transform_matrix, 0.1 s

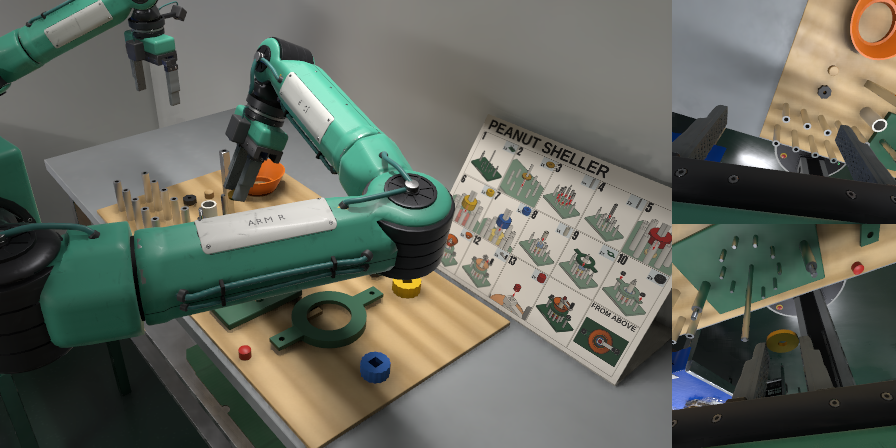R 483 -78 223, -41 15 -90, -35 -94 0, 31. L 622 333 238, 0 0 -100, 0 -100 0, 110. Camera -71 -777 723, 63 55 -54, 66 -75 1
right matrix: 0.843 -0.347 -0.410 0.483 -0.312 -0.938 0.152 -0.078 -0.437 0.000 -0.899 0.223; gripper: 0.031
left matrix: 1.000 0.000 -0.001 0.622 0.000 -1.000 0.001 0.333 -0.001 -0.001 -1.000 0.238; gripper: 0.110

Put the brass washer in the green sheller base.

right matrix: 0.844 -0.343 -0.411 0.486 -0.309 -0.939 0.150 -0.054 -0.438 0.000 -0.899 0.220; gripper: 0.028
left matrix: 1.000 -0.001 -0.001 0.622 -0.001 -1.000 0.001 0.333 -0.001 -0.001 -1.000 0.238
